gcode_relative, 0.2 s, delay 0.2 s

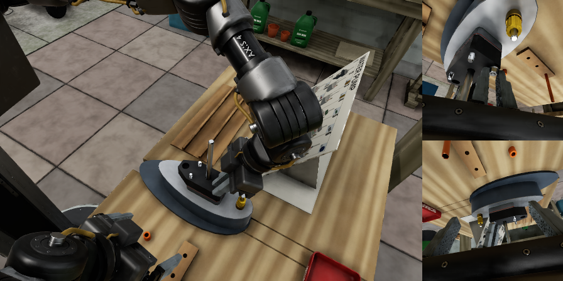R 469 -8 992, 17 56 -81, -96 29 0, 110. L 545 161 947, -44 -16 -88, 34 -94 0, 12. Base. Camera 602 -128 1468, -18 61 -77, 94 34 5

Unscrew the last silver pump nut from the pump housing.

T2 G91 G1 X0.0 Y0.0 Z0.0 A0.1 B0.0 C0.2 S27.1
